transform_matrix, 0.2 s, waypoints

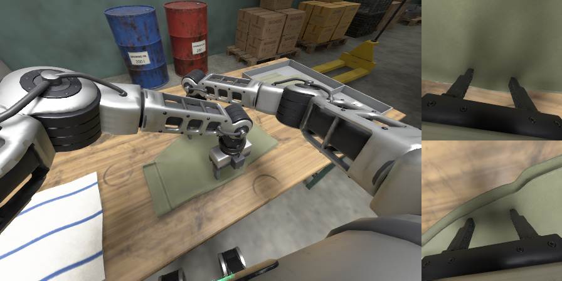R 547 -108 18, 0 0 -100, 22 -98 0, 70. L 352 -154 19, 0 0 -100, 22 -98 0, 70. Base. Head -17 49. Camera 114 -23 466, 63 -20 -75, -30 -95 0
right matrix: 0.976 0.220 0.001 0.547 0.220 -0.976 -0.001 -0.108 0.001 0.001 -1.000 0.018; gripper: 0.070
left matrix: 0.975 0.221 0.001 0.352 0.221 -0.975 0.003 -0.154 0.002 -0.003 -1.000 0.019; gripper: 0.070
base: 0.000 0.000 0.000
head: -0.301 0.851

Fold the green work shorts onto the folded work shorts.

right matrix: 0.976 0.220 0.000 0.547 0.220 -0.976 -0.001 -0.108 0.000 0.001 -1.000 0.016; gripper: 0.060
left matrix: 0.975 0.221 0.001 0.353 0.221 -0.975 0.003 -0.154 0.002 -0.003 -1.000 0.016; gripper: 0.060
